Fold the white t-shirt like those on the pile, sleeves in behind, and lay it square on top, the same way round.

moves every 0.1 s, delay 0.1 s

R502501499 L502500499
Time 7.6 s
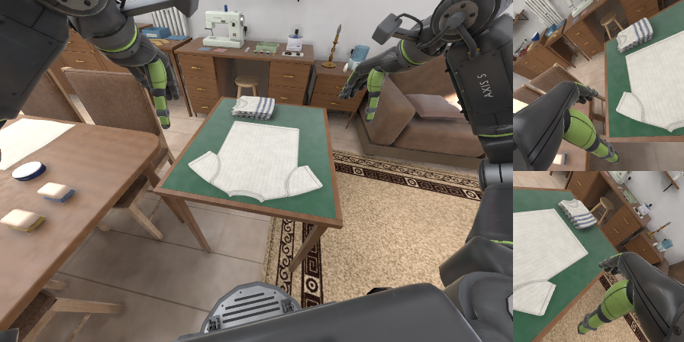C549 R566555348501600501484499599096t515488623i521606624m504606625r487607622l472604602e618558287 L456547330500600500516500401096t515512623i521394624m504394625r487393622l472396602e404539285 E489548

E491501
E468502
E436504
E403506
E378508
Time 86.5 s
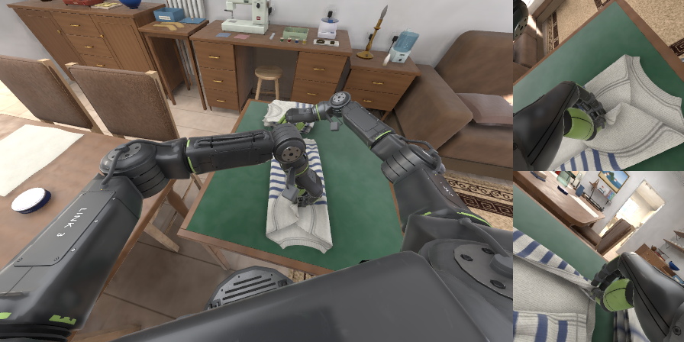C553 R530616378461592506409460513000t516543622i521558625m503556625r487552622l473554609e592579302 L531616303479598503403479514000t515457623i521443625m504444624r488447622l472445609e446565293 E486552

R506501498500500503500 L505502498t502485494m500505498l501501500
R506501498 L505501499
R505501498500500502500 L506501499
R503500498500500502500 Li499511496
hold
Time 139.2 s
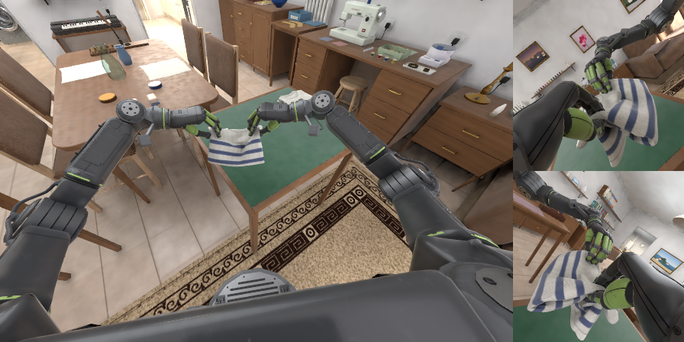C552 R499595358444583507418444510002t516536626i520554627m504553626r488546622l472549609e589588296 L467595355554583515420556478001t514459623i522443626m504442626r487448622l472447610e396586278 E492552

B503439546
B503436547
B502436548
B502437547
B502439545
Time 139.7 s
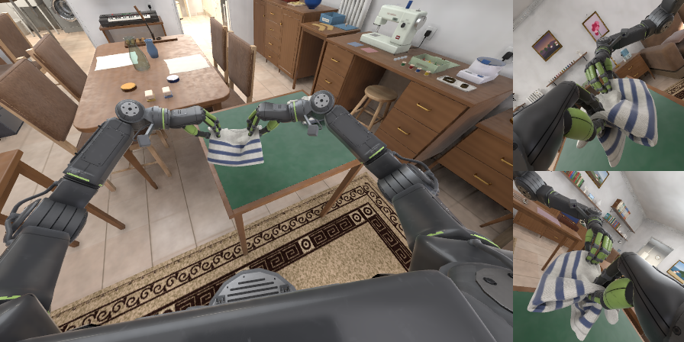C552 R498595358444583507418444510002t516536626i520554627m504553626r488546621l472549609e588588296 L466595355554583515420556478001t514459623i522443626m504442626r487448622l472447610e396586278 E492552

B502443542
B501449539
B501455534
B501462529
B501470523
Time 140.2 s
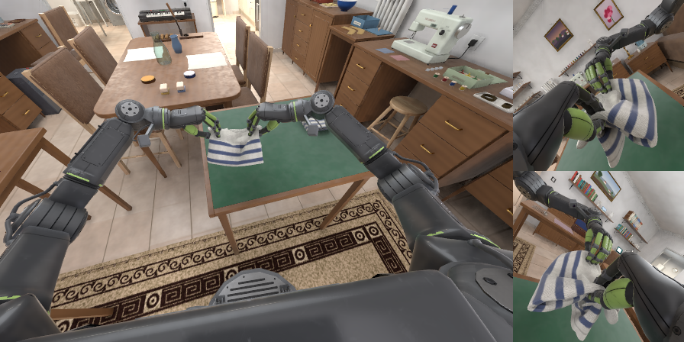C552 R498595358444583507418444510002t516536626i520554627m504553626r488546621l472549609e587588296 L466595355554583515420556478001t514459623i522443626m504442626r487448622l472447610e395586277 E492552

B500479516
B500488509
B500494503
B502493501
B504485503
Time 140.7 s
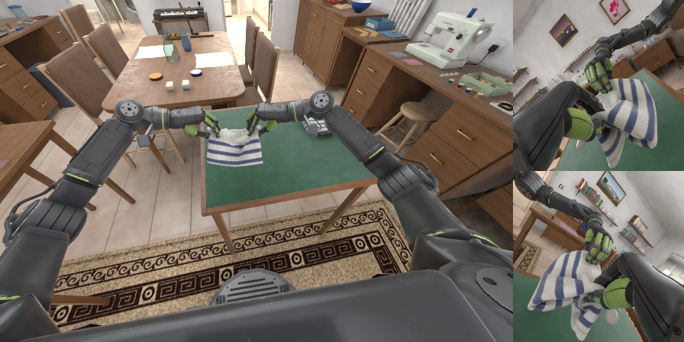C552 R498595357444583507418444510002t517536626i520554627m504552626r488546621l472549609e588588296 L466595355554583515420556478001t514459623i522443626m504442626r487448622l472447610e395586277 E492552

B506475507
B507466509
B509458510
B511451512
B513445514
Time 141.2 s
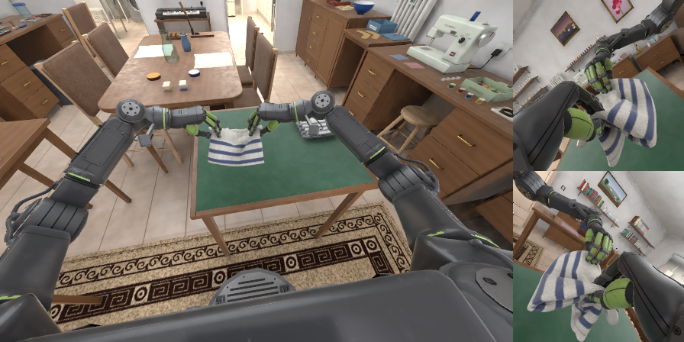C552 R499595358444583507418444510002t517536626i520554627m504552626r488546621l472549609e589588296 L467595355554583515420556478001t514459623i522443625m504442626r487448622l472447610e397586278 E492552

B513442515
B514439515
B515437516
B515436516
B514437516
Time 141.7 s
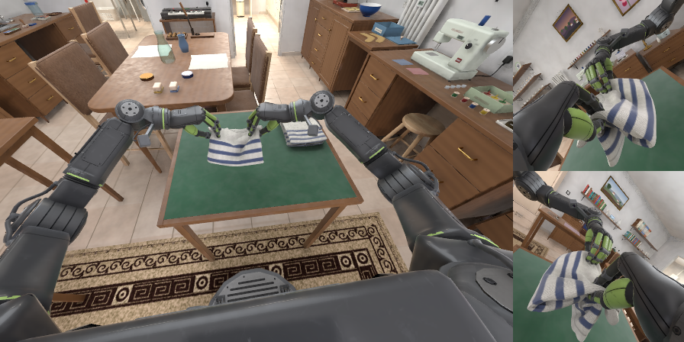C552 R499595358444583507418444510002t517536626i520554627m504552626r488546621l472549609e588588296 L466595355554583515420556478001t513459623i522443625m504442626r487448622l472447610e396586278 E492552

B514440515
B513444514
B512449513
B510455511
B509463509
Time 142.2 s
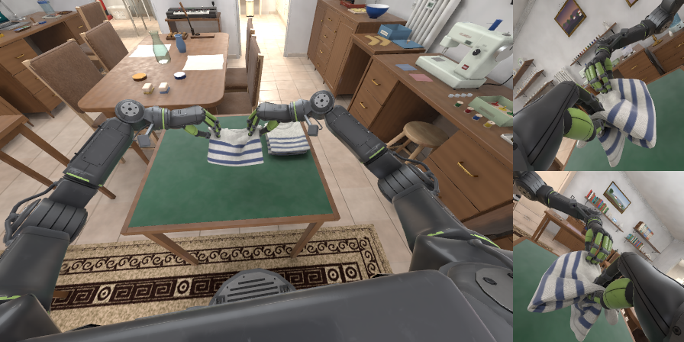C553 R498595357444583507418444510002t517536626i520554627m504552626r488546621l472549609e588588296 L466595355554583515420556478001t513459623i522443625m504442626r487448622l472447610e395586277 E492552

B507471507
B505479506
B502489503
hold
hold
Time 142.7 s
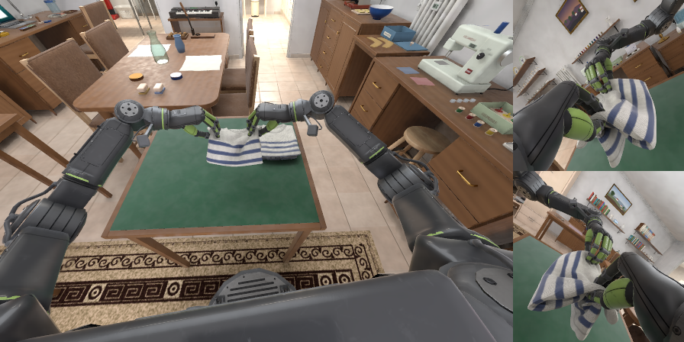C553 R498595357444583507418444510002t517536626i520554627m504552626r488546621l472549609e587588296 L465595355554583515420556478001t513459623i522443625m504442626r487448622l472447610e394586277 E492552

hold
hold
hold
hold
hold
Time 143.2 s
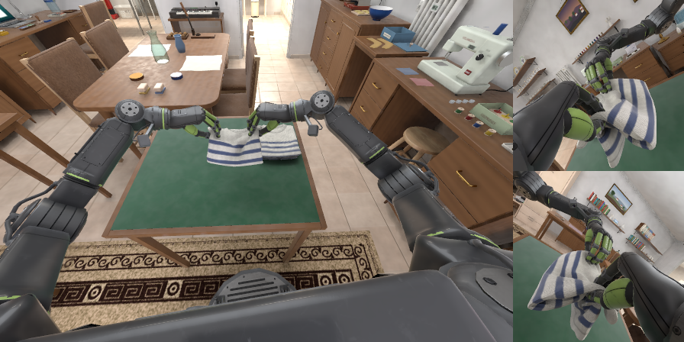C552 R499595357444583507418444510002t517536626i520554627m504552626r488546621l472549609e588588296 L466595355554583515420556478001t513459623i522443625m504442626r487448622l472447610e396586277 E492552

hold
hold
hold
hold
hold
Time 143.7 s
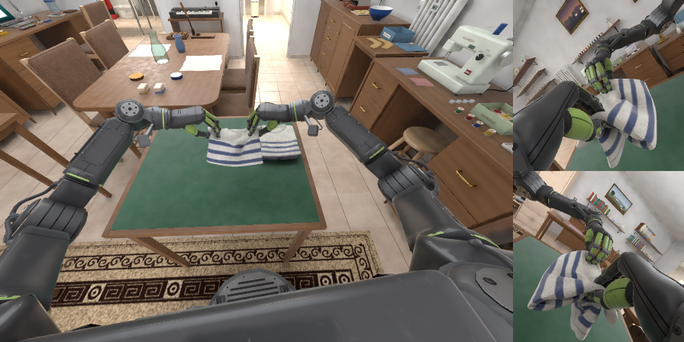C552 R499595357444583507418444510002t517536626i520554627m504552626r488546621l472549609e588588296 L466595355554583515420556478001t513459623i522443625m504442626r487448622l472447610e396586277 E492552

hold
hold
hold
hold
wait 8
B503500500
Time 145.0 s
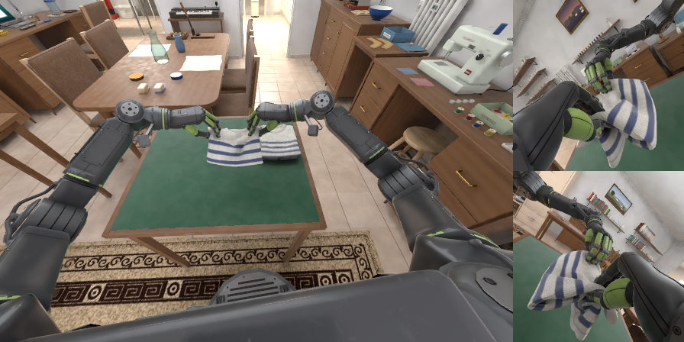C552 R499595357444583507418444510002t517536626i520554627m504552626r488546621l472549609e588588296 L466595355554583515420556478001t513459623i522443625m504442626r487448622l472447610e396586277 E492552

B511500499
B523500499
B535500499
B543500498
B547500498
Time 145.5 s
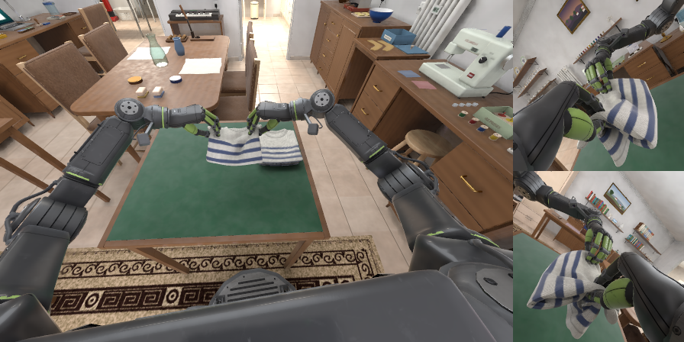C552 R498594358444583507418444510002t517536626i520554627m504552626r488546621l472549609e588588296 L466594356554583515420556478001t513459623i522443625m504442626r487448622l472447610e396586277 E492552

B546500498
B541500498
B533500498
B521500499
B509500500
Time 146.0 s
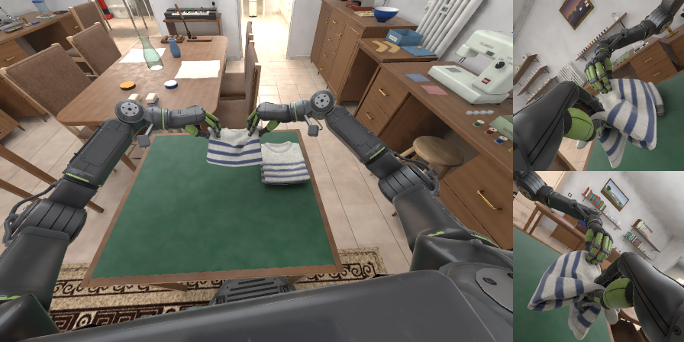C553 R499595357444583507418444510002t517536626i520554627m504552626r488546621l472549609e589588293 L466595354554583514420556478001t513459623i522443625m504442626r487448622l472447610e396586275 E492552

hold
hold
hold
hold
hold
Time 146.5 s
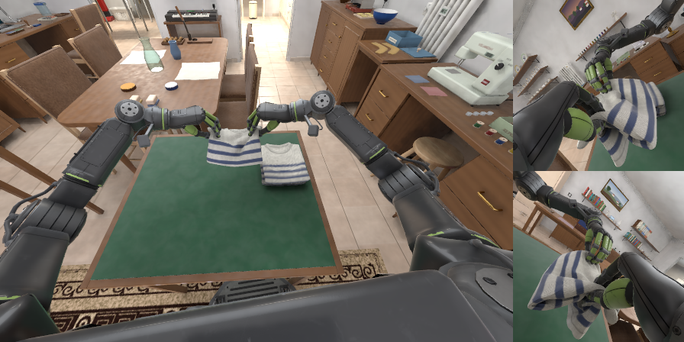C552 R499595358444583507418444510002t517536626i520554627m504552626r488546621l472549609e588588297 L466595355554583515420556478001t513459623i522443625m504442626r487448622l472447610e396586278 E492552

hold
hold
hold
hold
hold
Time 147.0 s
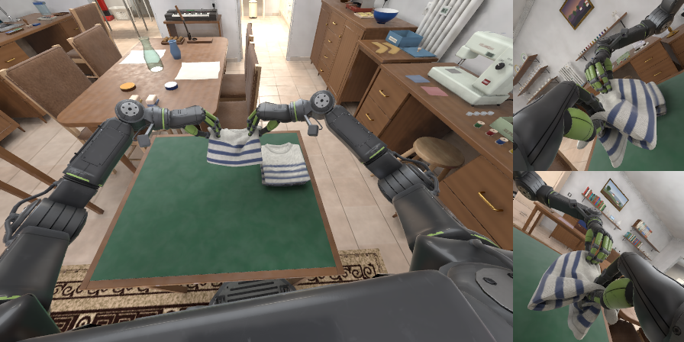C552 R499595357444583507418444510002t517536626i520554627m504552626r488546621l472549609e588588296 L466595355554583515420556478001t513459623i522443625m504442626r487448622l472447610e396586277 E492552

hold
hold
hold
hold
R500500499 L500500499
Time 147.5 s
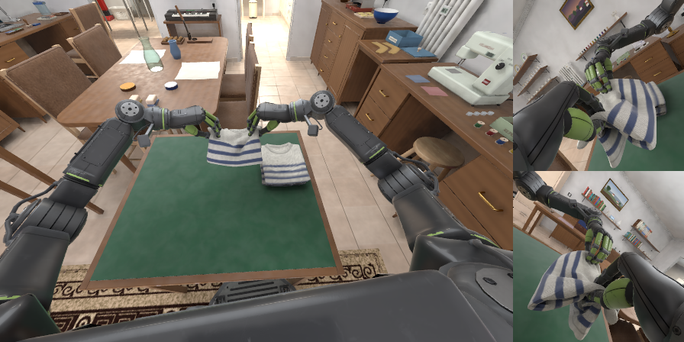C552 R499595357444583507418444510002t517536626i520554627m504552626r488546621l472549609e588588296 L466595355554583515420556478001t513459623i522443625m504442626r487448622l472447610e396586277 E492552

Re499500502 Le500500502
R500499499e499502503 L500499499e500502503
Re500505504 Le499505504
Re500506505 Le499507504
Re500508505 Le499508505
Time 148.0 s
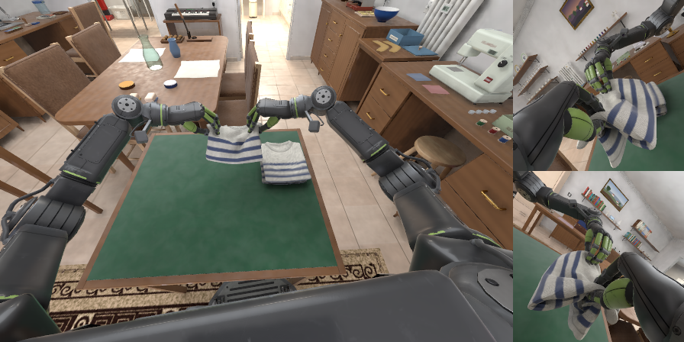C552 R498591357444583507418444510002t517536626i520554627m504552626r488546621l472549609e588586297 L466591355554583515420556478001t513459623i522443625m504442626r487448622l472447610e396584278 E492552

Re499508506 Le499508505
Re499509505 Le499508505
R500500499e499508505 L500500499e500507505
Re499507505 Le500507505
Re499506504 Le500506504
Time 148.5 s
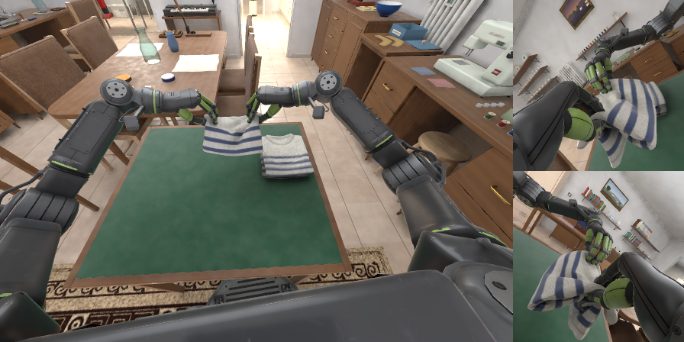C552 R498581357444583507418444510002t517536626i520554627m504552626r488546621l472549609e589581299 L466581355554583515420556478001t513459623i522443625m504442626r487448622l472447610e395579280 E492552

R501501499 L500501499
Re499501502 Le501501502
R500501499
hold
hold
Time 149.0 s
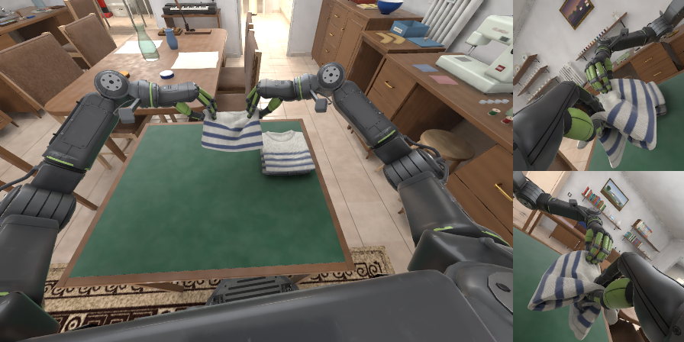C552 R499578357444583507418444510002t517536626i520554627m504552626r488546621l472549609e589580300 L466577355554583515420556478001t513459623i522443625m504442626r487448622l472447610e395578281 E492552

hold
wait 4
R502500500 L502501500
R505500502 L505501502
R510500505 L509501505
R514501508 L513501507
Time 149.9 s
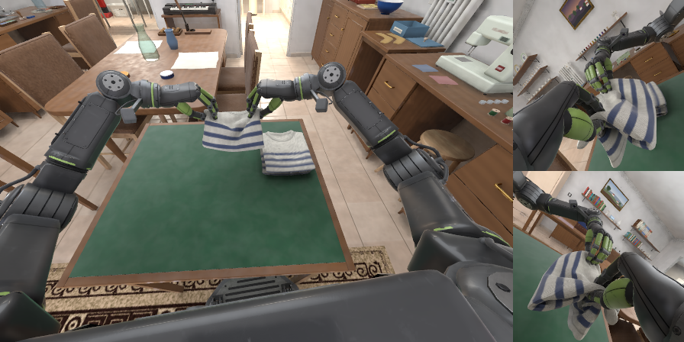C552 R499578358444583507418444510002t517536626i520554627m504552626r488546621l472549609e589580300 L467578356554583515420556478001t513459623i522443625m504442626r487448622l472447610e396578282 E492552

R518501511 L519501509
R522500513 L522501512
R526500514 L525501514
R528502516 L527502515
R529503517 L528503516
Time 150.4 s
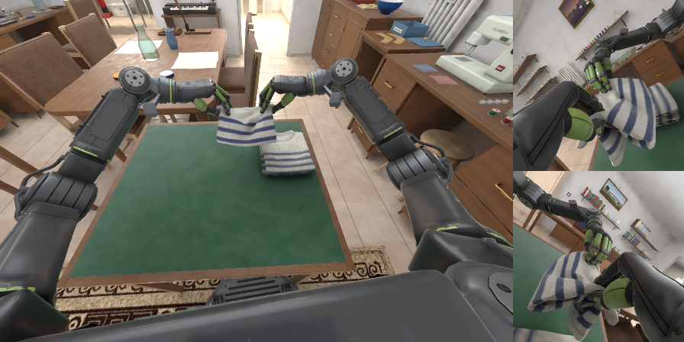C552 R510578364444583507418444510002t517536626i520554627m504552626r488546621l472549609e590579300 L478578362554583514420556478001t513459623i522443625m504442626r487448622l472447610e404577288 E492552

R529502517 L530502517
R530502517 L531503517
R530503517 L531503517501499500500e529488515
R529503517500499499500 L529504517
R527503517 L527503516
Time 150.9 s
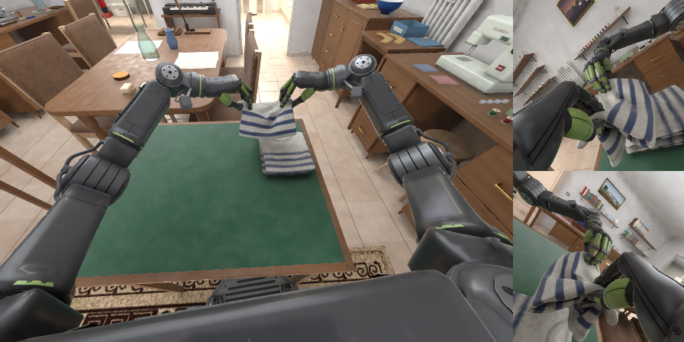C552 R527579374444583507418444510002t517536626i520554627m504552626r488546621l472549609e588575302 L495580371554583515420556478001t513459623i522443625m504442626r487448622l472447610e420574296 E492552

R524504515 L525503514
R522504512 L522502512
R518503509 L518503509500499500500
R514503507 L514503507
R509502504 L509502505
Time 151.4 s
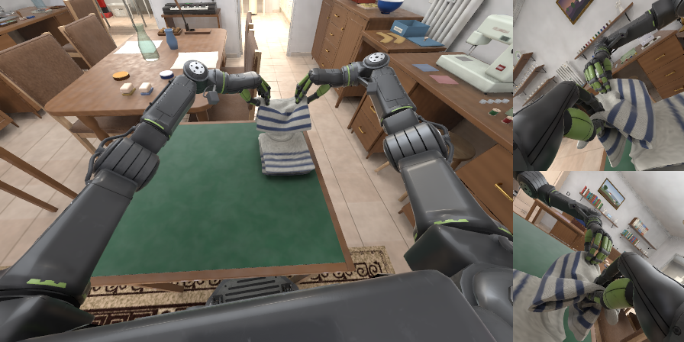C553 R540581382444583506418444509002t517536626i520554627m504552626r488545621l472549609e582566307 L508581379554583515420556478001t513459623i522443625m504442626r487448622l472447610e436568300 E492552

R505502502 L505501502
R502506500 L501506500e506494502
R500511498 L499511500e503497501
R499512498 L498513499e502499501
R500511498 L499511498e502500501
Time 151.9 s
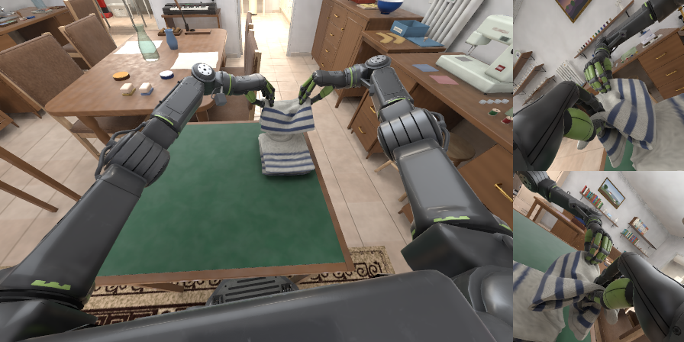C552 R544584384444583506418444509002t517536626i520554627m504552626r488546621l472549609e577561310 L511584381554583515420556478001t513459623i522443625m504442626r487448622l472447610e441565301 E492552

R499505497 L499506498
hold
hold
hold
hold
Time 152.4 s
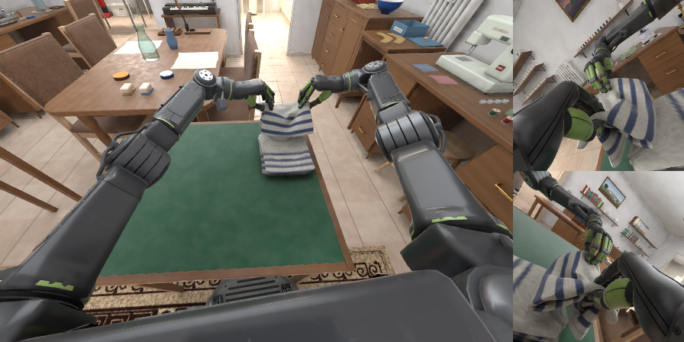C553 R544587384445583506418444509002t517536626i520554627m504552626r488546621l472549609e577562310 L511587381554583515420556477001t513459623i522443625m504442626r487448622l472447610e441567301 E492552

hold
L498500498
L497500497
L497500497
hold
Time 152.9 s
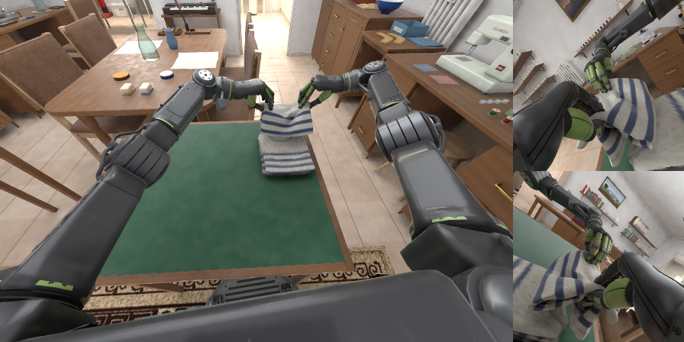C553 R544587384445583506418444509002t517536626i520554627m504552626r488546621l472549609e577562310 L511587381554583515420556477001t513459623i522443625m504442626r487448622l472447610e440567301 E492552

L499500498
hold
hold
R499500498
hold
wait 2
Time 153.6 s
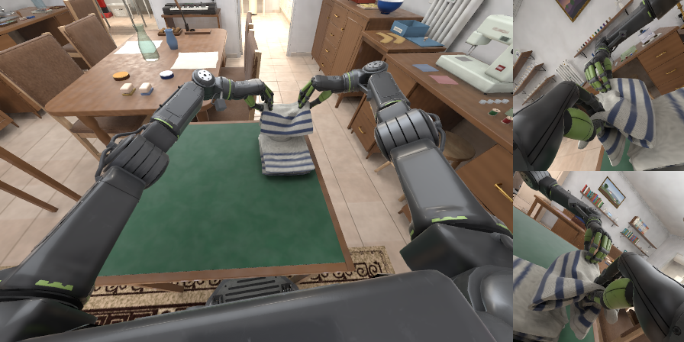C553 R544587384445583506418444509002t517536626i520554627m504552626r488546621l472549609e576561310 L511587381554583515420556477001t513459623i522443625m504442626r487448622l472447610e440567301 E492552

R499500497
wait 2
R499504497 L499504498
R498510497 L499509498
R498513496 L499512497
R498513495 L499512495e495504499
R499511492500500500500 L499512492e490506498
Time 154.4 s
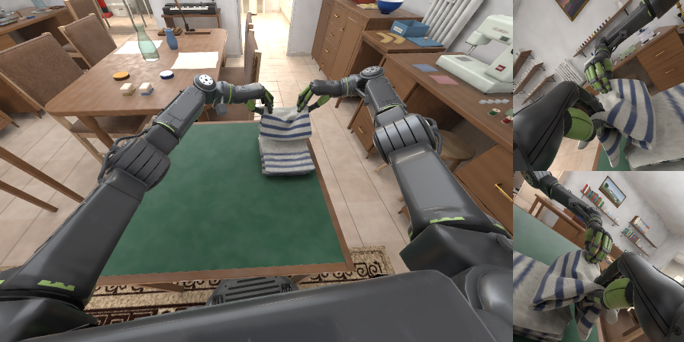C553 R544591383445583506417444509002t517536626i520554627m504552626r488546621l472549609e577564309 L511591381554583515420556477001t513459623i522443625m504442626r487448622l472447610e440569300 E492552

R500510489498500500500 L499512489498500500500e490508498
R500509487495500500500 L500510487494500499500
R500510485491500500500 L501509486491500499500
R500509485488500499500 L501508486488500499500
R500509486485500498500 L500509486485500499500
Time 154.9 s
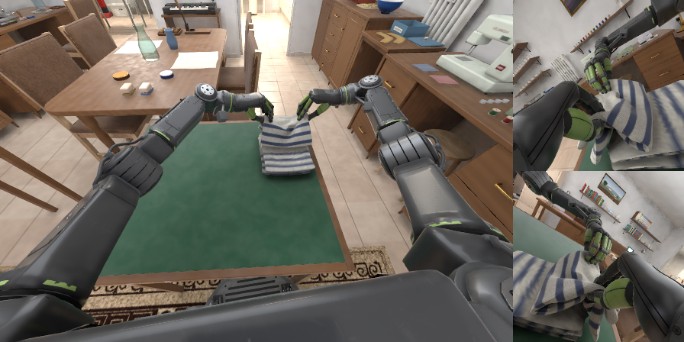C553 R544597378445583498417446515002t517536626i520554627m504552626r488545621l472549609e583572305 L511596375554584507421554472001t513459623i522443625m504442626r487448622l472447610e435573299 E492552

R500508486486500499500 L499508487486500499500
R499507486488500499500e503500499 L499507488488500499500
R500506488490500499500e503499499 L499506489490500499500
R500504491492500499500 L499506490492500499500
R500504494495500499500 L499505493495500499500
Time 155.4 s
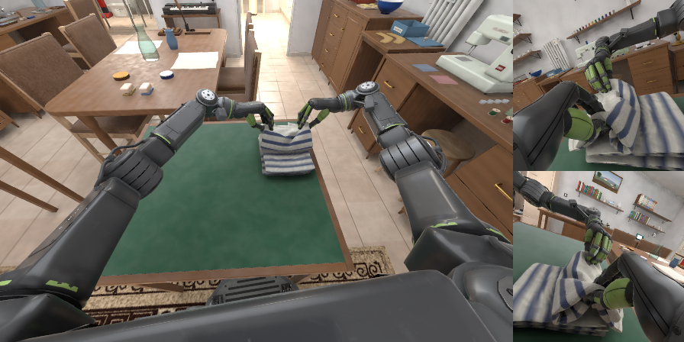C552 R544600371446581478417452527002t516536626i520554627m504552626r488545621l472549609e584574304 L511600368555582487421547460001t513459623i522443625m504442626r487448622l472447610e434574299 E492552

R499501497
hold
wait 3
R499500498
R498499497
R498499497
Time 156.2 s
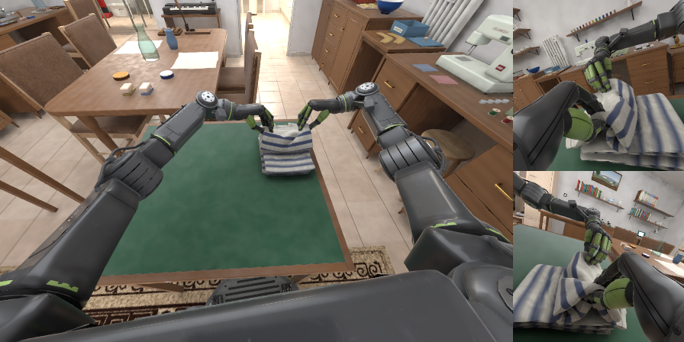C553 R544601370446581476416453528002t516536626i520554627m504552626r488545621l472549609e584574304 L511601367556582485422546458001t513459623i522443625m504442626r487448622l472447610e434575298 E492552

hold
hold
hold
R499497502 L499497503
R498493506 L498493507
R498489507501500500500 L499489508501500500500
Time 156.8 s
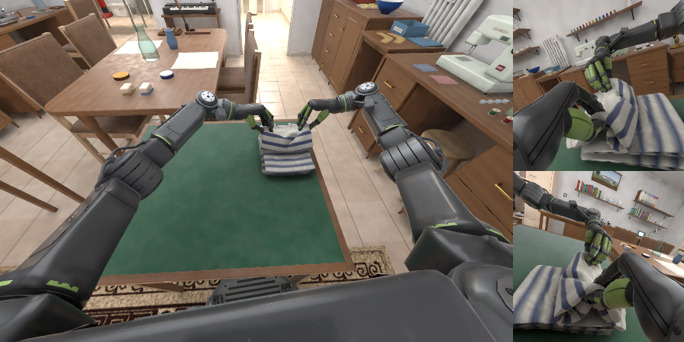C552 R544600370446581476417453528002t516536626i520554627m504552625r488545621l472549609e584574304 L511601368556582485422546459001t513459623i522443625m504442626r487448622l472447610e435574299 E492552

R498488507502500500500 L499487507502500500500
R499488504 L499487504
R499489500 L499489501
R500492497496500499500 L499492497497500500500e504488504
R500495494493500499500 L499496494492500500500e504488503
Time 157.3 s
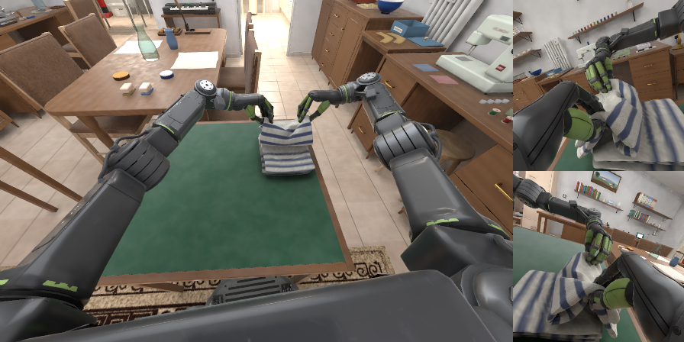C553 R543594374446581477417452528002t516536626i520554627m504552625r488545621l472549609e579567308 L511594372556582486422547459001t513459623i522443625m504442626r487448622l472447610e440569300 E492552

R499498491490500499500 L499499492490500499500e505491502
R500501490489500499500 L500501491489500499500e506494501
R499500491491500499500 L500501492491500499500e505495501
R499503491493500499500 L499503492493500500500
R499501494496500500500 L499501494496500500500
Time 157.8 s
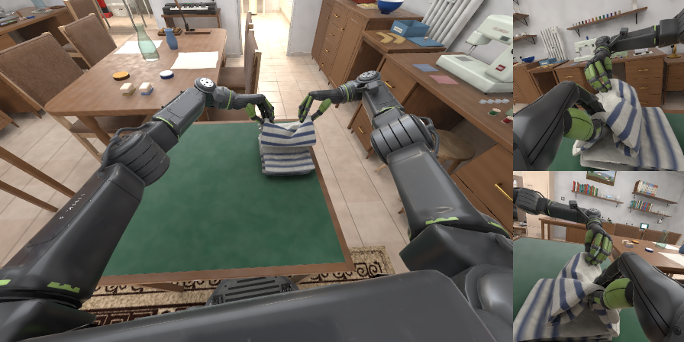C553 R544593370447577464416459535002t516536626i520554627m504552625r488545621l472549609e576564310 L511593368556578472422540452001t513459623i522443625m504442626r487448622l472447610e441565301 E492552

R499501496
hold
hold
hold
hold
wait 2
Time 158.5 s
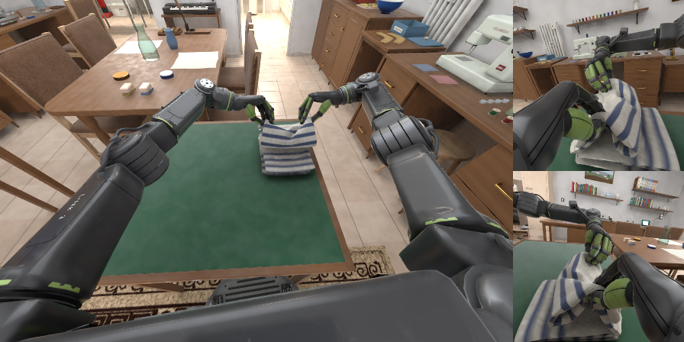C553 R544593369447575461416460537002t516536626i520554627m504552625r488545621l472549609e576565309 L511593367556577470422538451001t513459623i522443625m504442626r487448622l472447610e440565301 E492552

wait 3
R499505497502500500500 L499506498502500500500
R499510497504500500500 L499511498504500500500
R499513499507500500500 L499513500507500500500
R498513502509500500500 L499512502509500500500
R499512505511500501500 L499511505511500501500
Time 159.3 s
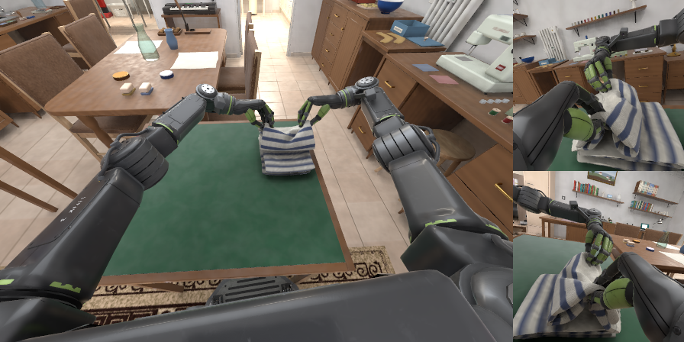C553 R543598370447578467416457533002t516536626i520554627m504552625r488545621l472549609e579569308 L511598368556579475422542454001t513459623i522443625m504442626r487448622l472447610e439568301 E492552

R499510508513500501500 L499509508513499501500
R498509509514500501500 L499509509513499501500
R497508510514500501500 L498510510513500501500
R498508510513501501500 L498509510514500502500e507497501
R498508509513501501500 L498509510514500502500e505498501
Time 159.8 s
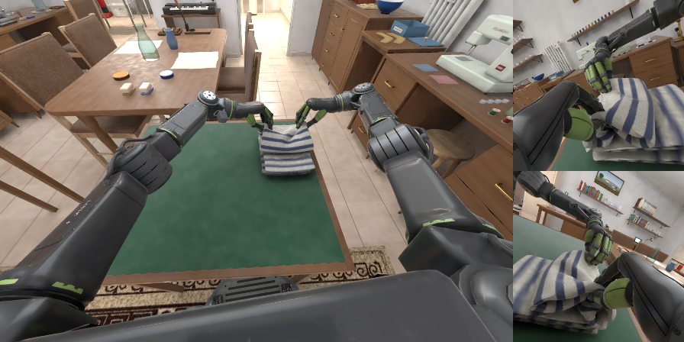C553 R543603376445583487417449522002t517536626i520554627m504552625r488545621l472549609e576569309 L511603374555583495421550465001t513458623i522443625m504442626r487448622l472447610e440571300 E492552

R498509507513500501500e494498503 L499509509513500501500e506502500
R500509505512500501500e493497503 L500510507512500501500e507504499
R500505505510500500500e497499501 L499507505510500501500e505502499
R499507503507500500500 L498507504507500500500
R499505501504500500500 L499506501504499500500
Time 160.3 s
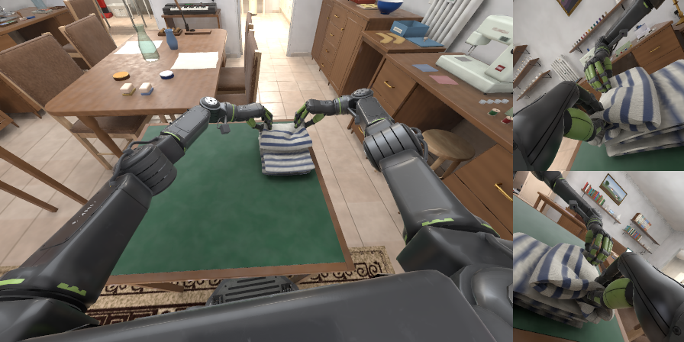C552 R543607381444583504418444510002t517536626i520554627m504552626r488545621l472549609e574569310 L511607379554583513420555477001t513458623i522443625m504442626r487448622l472447610e443572300 E492552

Re502501499
L498502499
hold
hold
hold
R500502497 L499502497
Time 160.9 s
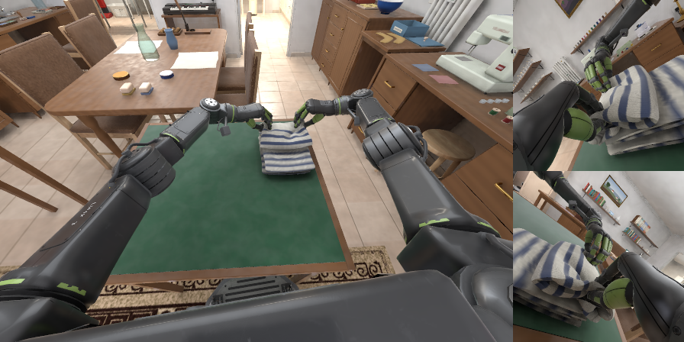C552 R543607382444583507418444509002t517536626i520554627m504552626r488545621l472549609e574569310 L511607380554583516420556478001t514458623i522443625m504442626r487448622l472447610e441573300 E492552

R500502494 L499501494
R501503491 L499502491
R501503488 L499502488
R500503486 L499503485
R500503485 L500503485
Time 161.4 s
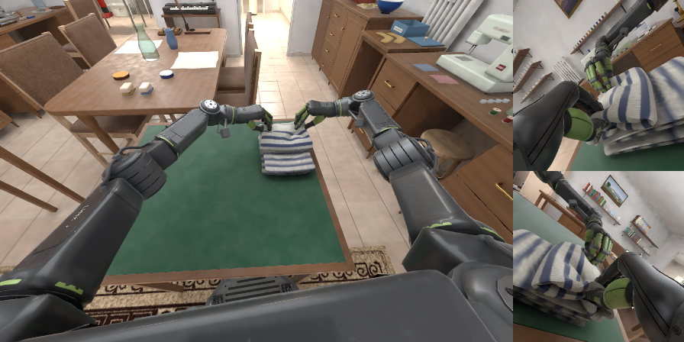C552 R543607379444583507418444509002t517536626i520554627m504552626r488546621l472549609e583576304 L511607377554583516420556477001t514459623i522443625m504442626r487448622l472447610e435576298 E492552

R500503485 L500502486
R500504487 L500503487499501500500
R500503489 L500503489
R499503491 L500502492
R499502494 L499502495
